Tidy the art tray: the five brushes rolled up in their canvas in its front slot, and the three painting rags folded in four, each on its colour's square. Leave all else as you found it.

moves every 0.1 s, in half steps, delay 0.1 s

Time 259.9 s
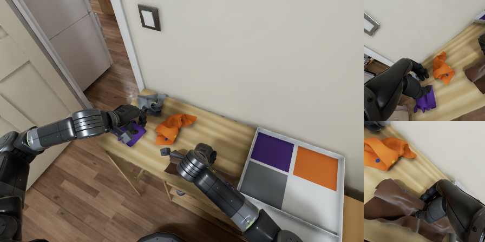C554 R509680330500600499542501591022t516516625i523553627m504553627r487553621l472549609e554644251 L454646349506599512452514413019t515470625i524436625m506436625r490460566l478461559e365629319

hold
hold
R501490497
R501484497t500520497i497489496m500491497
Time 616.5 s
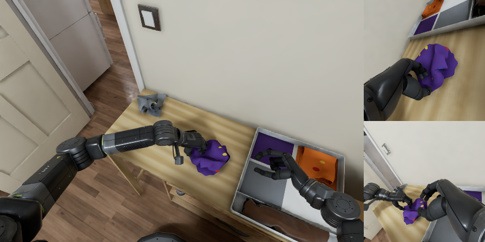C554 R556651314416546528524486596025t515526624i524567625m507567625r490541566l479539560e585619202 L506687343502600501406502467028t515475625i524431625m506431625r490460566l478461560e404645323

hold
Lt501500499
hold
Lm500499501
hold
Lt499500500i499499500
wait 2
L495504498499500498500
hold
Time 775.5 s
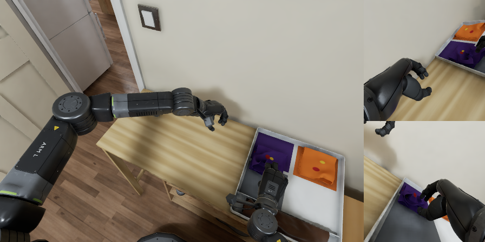C554 R571679316530578555537437568023t515528625i524565625m506566625r490540566l479539560e577642201 L527658357517598492420509441029t515475624i523431625m507431625r490460566l479461560e422604333

R491478488488500507500
R495472493486500507500
R497472499486500507500
R498472501486500507500
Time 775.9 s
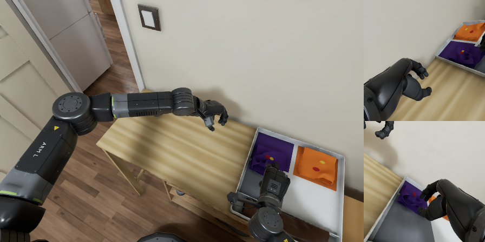C554 R569675314526584548541446574023t515528625i524565625m506566625r490540566l479539560e579637201 L527658357517598492420509441029t515475624i523431625m507431625r490460566l479461560e422604333

R499472503486500507500
R499474503488500507500
R498480501491500505500
R498486501495500504500
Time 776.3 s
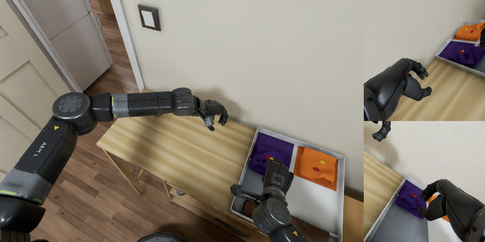C554 R570670314521589539543455578023t515528625i524565625m506566625r490540566l479539560e581632203 L527658358517598492420509441029t515475624i523431625m507431625r490460566l479461560e422604333

R497492499496500501500
hold
hold
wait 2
R502500506494496502500t500498500i500503500m500503500
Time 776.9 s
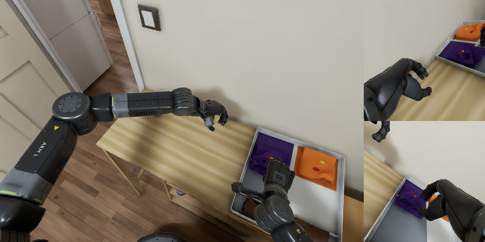C554 R570669314520591537544458579023t515528625i524565625m506566625r490540566l479539560e581631204 L527658358517598492420509441029t515475624i523431625m507431625r490460566l479461560e422604333

R506500511489492504500t500492500i500508500m500508500
R510500516485488505500t500487500i500513500m500513500
R511500517481486507500t500483500i500516500m500516500
R513498519479486507500t500484500i500515500m500515500
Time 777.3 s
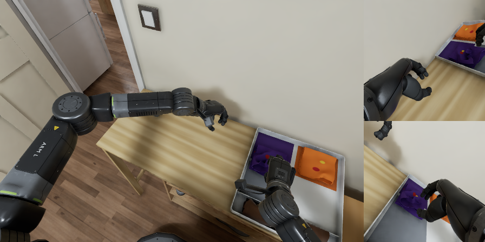C554 R571670316516594531540465585037t515521625i524573626m506573625r490540566l479539560e582629206 L527658358517598492420509441029t515475624i523431625m507431625r490460566l479461560e422604333

R514498521479486506500
R514500521479484507500
R513500519477484508500
R512502517477486508500
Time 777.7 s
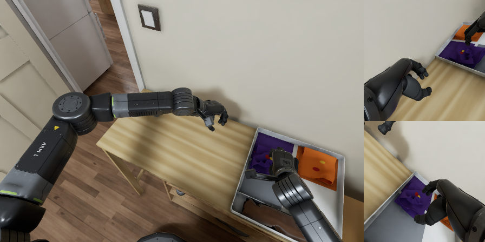C554 R574671320508598517532481593067t515506625i524587626m506588625r490540566l479539560e583625213 L527658358517598492420509441029t515475624i523431625m507431625r490460566l479461560e422604333

R511500519479486507500
R511502519479484506500e494482547
R511502519479484506500
R511504519479486506500
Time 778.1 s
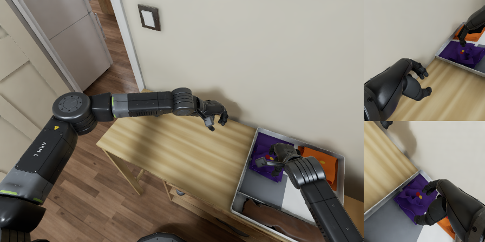C554 R577672324501600501521499598068t515505625i524588626m506588625r490540566l479539560e582621222 L527658358517598492420509441029t515475624i523431625m507431625r490460566l479461560e422604333

R509508520479484506500
R507512519480482503500
R504514518481482500500
R502520510487488500500
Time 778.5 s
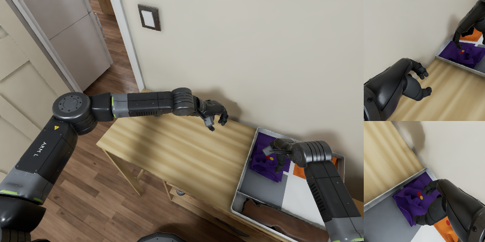C554 R579674328498599485509515598068t515505625i524588626m506588625r490540566l479539560e578619233 L527658358517598492420509441029t515475624i523431625m507431625r490460566l479461560e421604333

R501524502494494500500
R499522498
R499516496
R497508497
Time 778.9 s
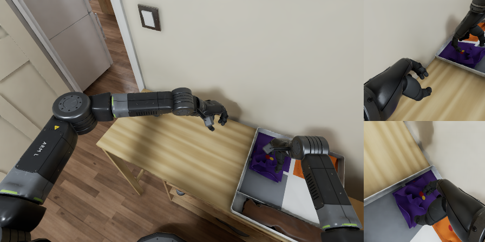C554 R580679329499598478503522598068t515505625i524588626m506588625r490540566l479539560e575621238 L527658358517598492420509441029t515475624i523431625m507431625r490460566l479461560e421604333

hold
hold
R498498494
R500498487
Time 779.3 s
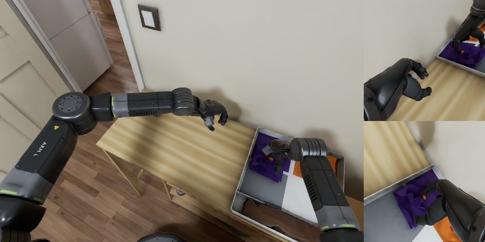C554 R580681329499598478503522598068t515505625i524588626m506588625r490540566l479539560e575622238 L527658358517598492420509441029t515475624i523431625m507431625r490460566l479461560e421604333

R500498481
R500498477
R497498474497500499500
R498496471
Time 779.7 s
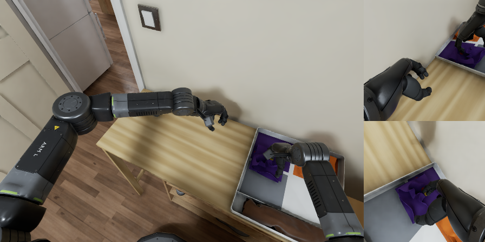C554 R580681324499598478503522598068t515505625i524588626m506588625r490540566l479539560e577622234 L527658358517598492420509441029t515475624i523431625m507431625r490460566l479461560e421604333

R497496474
R497498475
R497498475
R497496475
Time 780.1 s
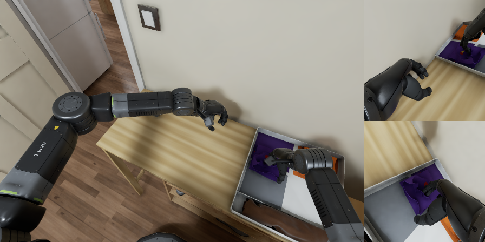C554 R580681319500597477503523597068t515505625i524588626m506588625r490540566l479539560e579622229 L527658358517598492420509441029t515475624i523431625m507431625r490460566l479461560e421604333

R497496475e509490478
R499496475e509492478
R499496475
R497498474
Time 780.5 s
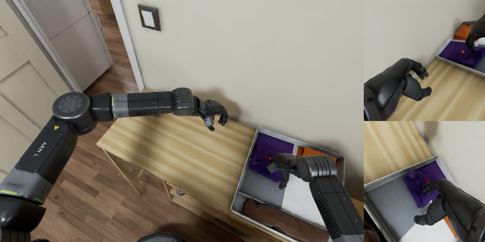C554 R581680314500597478503522597068t515505625i524588626m506588625r490540566l479539560e581620224 L527658358517598492420509441029t515475624i523431625m507431625r490460566l479461560e421604333

R499496475
R500496477
R499496475
R497496475
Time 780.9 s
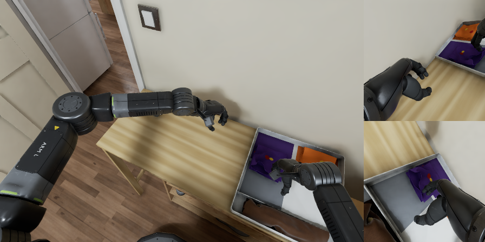C554 R581680308500597477503523597068t515505625i524588626m506588625r490540566l479539560e583620219 L527658358517598492420509441029t515475624i523431625m507431625r490460566l479461560e421604333

R499496475
R500494477502500499500
R498488477504500501500
R495482481506500500500
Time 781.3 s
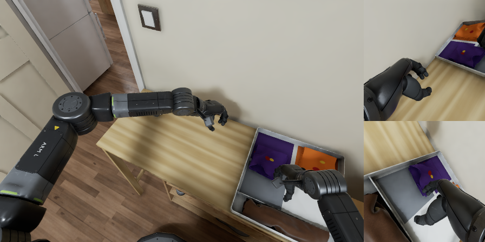C554 R581680303500598478503522598068t515505625i524588626m506588625r490540566l479539560e584620213 L527658358517598492420509441029t515475624i523431625m507431625r490460566l479461560e421604333

R496478484506500500500
R496476489506502500500
R497476497506504500500
R497474503506506500500
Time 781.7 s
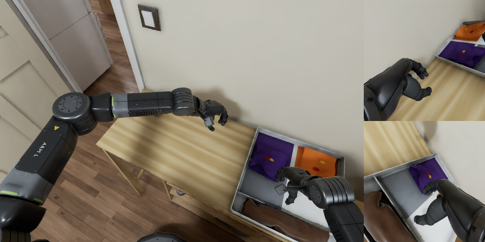C554 R581676300500599483504517599068t515505625i524588626m506588625r490540566l479539560e585618208 L527658358517598492420509441029t515475624i523431625m507431625r490460566l479461560e421604333

R496474508506506500500
R495476510508506499500
R495478510508506497500
R496478506506506498500
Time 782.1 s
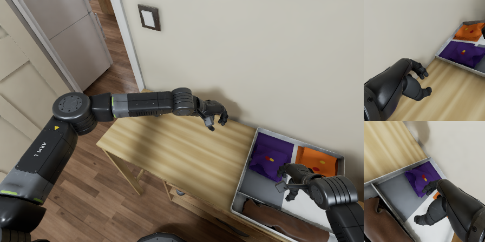C554 R581671303499599489509511599068t515505625i524588626m506588625r490540566l479539560e585617206 L527658358517598492420509441029t515475624i523431625m507431625r490460566l479461560e421604333

R497484503
R497490503503502501500
R497494503
hold
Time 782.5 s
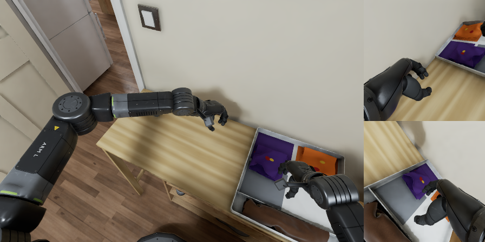C554 R580668304499600491511509599068t515505625i524588626m506588625r490540566l479539560e585617206 L527658358517598492420509441029t515475624i523431625m507431625r490460566l479461560e421604333

hold
R496500506502504499500t500502500i500498500m500497500
R495502517502508499500t500508500i500492500m500492500
R492506526504510499500t500501500i500500499m500499500
R493506532504512499500t500505500i500498500m500498500r500500499l500500499
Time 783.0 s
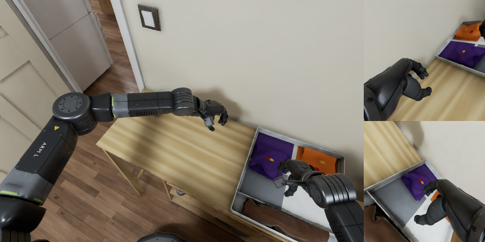C554 R580669306499600492514508599063t515507625i524585626m506585625r490540566l479539560e585617208 L527658357517598492420509441029t515475624i523431625m507431625r490460566l479461560e421604333

R493508534503512497500t500501500i500498500m500498500r500500501l500499500e494504532
R493508534505512496500t500504500i500494500m500495500r500500501e494502532
R495506534506512498500t500504500i500495500m500495500r500500501
R494508532506514498500t500504500i500496500
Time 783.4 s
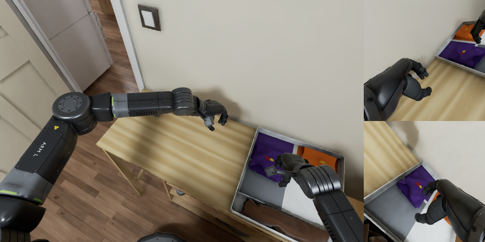C554 R579671313500600495523505597055t515511625i524581625m506581625r490540566l478539560e584618214 L527658358517598492420509441029t515475624i523431625m507431625r490460566l479461560e421604333

R495508534506512498500t500499500i500500501m500499500l500501500
R495508534504512499500t500504500i500497500m500497500r500500499
R495508534504514499500t500501500i500499500m500499500
R495510534504514499500t500503500i500498500m500498500
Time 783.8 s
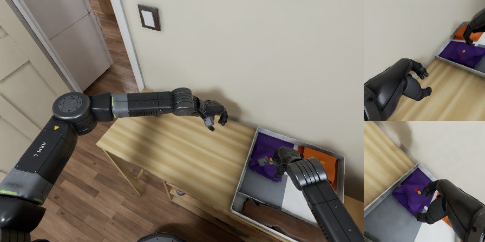C554 R579673321500600498532502595050t515513625i524579626m506578625r490540566l478539560e582621220 L527658358517598492420509441029t515475624i523431625m507431625r490460566l479461560e421604333

R498510535504514499500i500501500m500501500
R501508533504516499500
R503512531503516497500
R501516527503514497500
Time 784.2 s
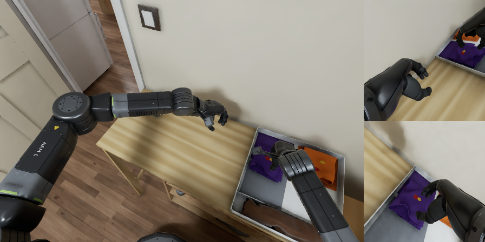C554 R579676329500600501543499590046t515516625i524578626m506578625r490540566l478539560e579623228 L527658358517598492420509441029t515475624i523431625m507431625r490460566l479461560e421604333

R499522515
R498524505
R499520498
R497514499
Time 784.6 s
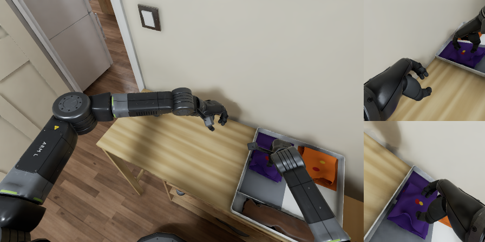C554 R579681333502600502548498588047t515516625i524578626m506578625r490540566l478539560e577626232 L527658358517598492420509441029t515475624i523431625m507431625r490460566l479461560e421604333

R497506499500502500500
hold
hold
hold
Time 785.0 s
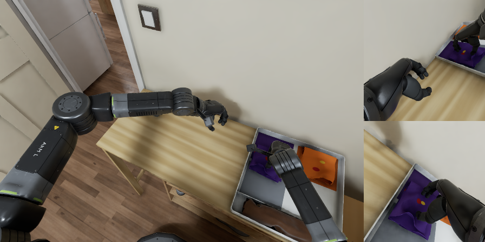C554 R579683332501600502549498587047t515516625i524578626m506578625r490540566l478539560e576627232 L527658358517598492420509441029t515475624i523431625m507431625r490460566l479461560e421604333

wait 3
R497498499
R497500499
hold
R499500498
hold
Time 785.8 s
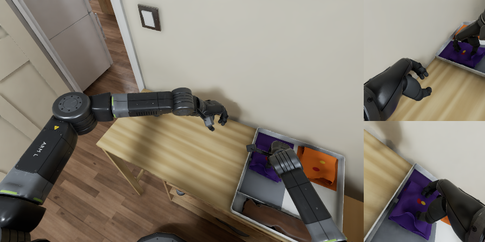C554 R579684332501600502549498587047t515516625i524578626m506578625r490540566l478539560e576627232 L527658358517598492420509441029t515475624i523431625m507431625r490460566l479461560e421604333

R497500499
hold
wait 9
R497500499
hold
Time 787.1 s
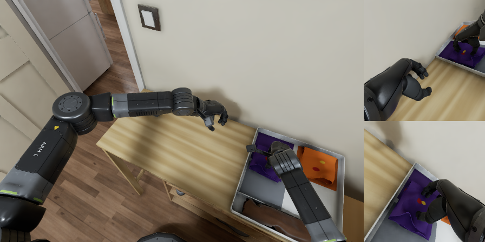C554 R579684332501600502549498587047t515516625i524578626m506578625r490540566l478539560e576628232 L527658358517598492420509441029t515475624i523431625m507431625r490460566l479461560e421604333

hold
R500498500
R500500500
R498500501
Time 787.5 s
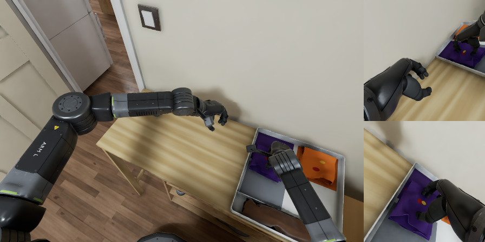C554 R579684332501600502549498587047t515516625i524578626m506578625r490540566l478539560e576628232 L527658358517598492420509441029t515475624i523431625m507431625r490460566l479461560e421604333

R499500503
R503498508
R504498511
R506500511
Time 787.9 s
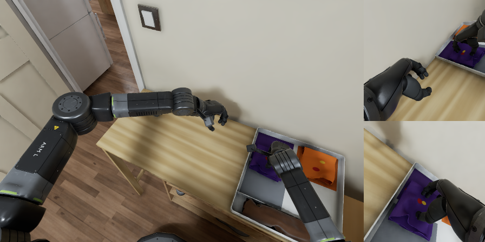C554 R580685333501600502549498587047t515516625i524578626m506578625r490540566l478539560e576628233 L527658358517598492420509441029t515475624i523431625m507431625r490460566l479461560e421604333

R506500511
R506498511
R504498511
R506498511t500500499
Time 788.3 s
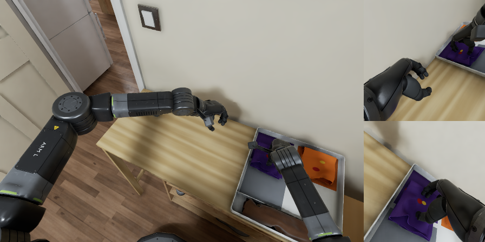C554 R581685336501600502549498587047t515516625i524578626m506578625r490540566l478539560e574628235 L527658358517598492420509441029t515475624i523431625m507431625r490460566l479461560e421604333

R505498507
R501498504
R499498503
hold
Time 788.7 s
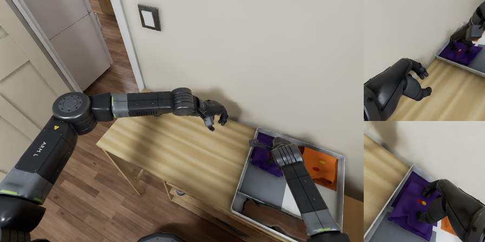C554 R583685338501600502549498587048t515515624i524578626m506578625r490540566l478539560e574628237 L527658358517598492420509441029t515475624i523431625m507431625r490460566l479461560e421604333

Rt500501500
hold
Rt500501501
R500498500
R501498504t500501501
R503498508
R506500511t500502500
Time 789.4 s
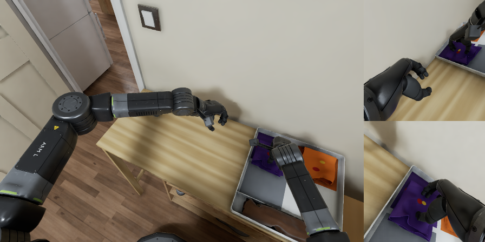C554 R583685339501600502549498587048t515515625i524578626m506578625r490540566l478539560e573628238 L527658358517598492420509441029t515475624i523431625m507431625r490460566l479461560e421604333

R509500514
R507498514
R507498514
R509498514
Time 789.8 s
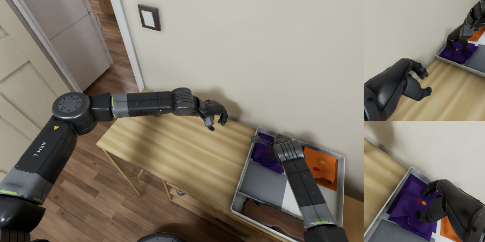C554 R585685342501600502549498587047t515516625i524578626m506578625r490540566l478539560e571628241 L527658358517598492420509441029t515475624i523431625m507431625r490460566l479461560e421604333

R507498512t500502499
R506498511
R505498509
R505496507
